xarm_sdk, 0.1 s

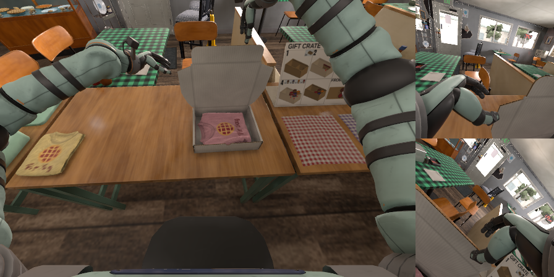R 669 -119 368, 14 0 -99, 99 7 14, 40, tips 12 13 105, 18 66 105, 3 66 105. L 653 149 270, 19 -80 -57, -97 -23 0, 40, tips 12 -13 104, 18 -65 105, 4 -66 105. Base. Head 0 47. Camera 146 1 542, 57 0 -82, 0 -100 0
right.set_servo_cartesian([668.7, -119.0, 367.7, 171.9, 0.3, 93.8])
right.set_gripper_position(424)
right.move_thumb(12.2, 12.9, 104.6)
right.move_index(17.7, 65.6, 105.5)
right.move_middle(3.4, 65.9, 105.2)
left.set_servo_cartesian([652.9, 148.5, 269.6, 180.0, -55.2, -76.6])
left.set_gripper_position(422)
left.move_thumb(12.5, -13.0, 104.3)
left.move_index(17.7, -65.5, 105.2)
left.move_middle(3.6, -65.9, 105.1)
base.move(0.0, 0.0, 0.0)
head.move(0.0, 47.0)

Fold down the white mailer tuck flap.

right.set_servo_cartesian([668.4, -118.2, 363.1, 172.0, 0.3, 93.9])
right.set_gripper_position(428)
right.move_thumb(12.4, 12.7, 104.6)
right.move_index(17.7, 65.8, 105.5)
right.move_middle(3.4, 66.0, 105.2)
left.set_servo_cartesian([652.9, 148.6, 269.7, 180.0, -55.2, -76.6])
left.set_gripper_position(425)
left.move_thumb(12.6, -12.8, 104.3)
left.move_index(17.7, -65.6, 105.2)
left.move_middle(3.6, -65.9, 105.0)
